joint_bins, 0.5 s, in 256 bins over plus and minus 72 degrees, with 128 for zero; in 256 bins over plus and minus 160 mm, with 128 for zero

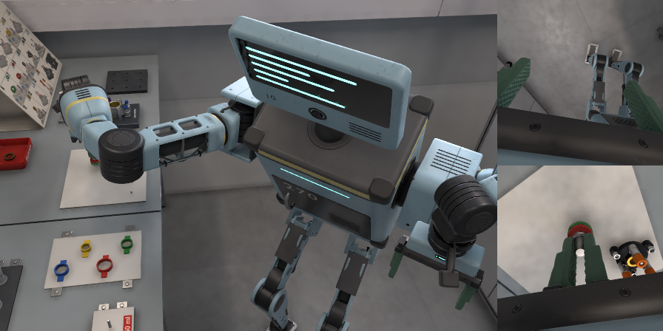R joints 127 16 87 105 83 89 126, 247 -652 67, -1 0 -100, -92 -40 0, 11. L joints 31 128 30 129 -43 85 -133, 319 292 244, 0 0 -100, 0 -100 0, 110. Torso joints 367. Base. Camera 909 260 951, -65 -38 -66, -53 85 3

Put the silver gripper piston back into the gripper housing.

135 128 117 124 120 136 129 1 128 128 128 128 128 128 128 255 128 128 128 128
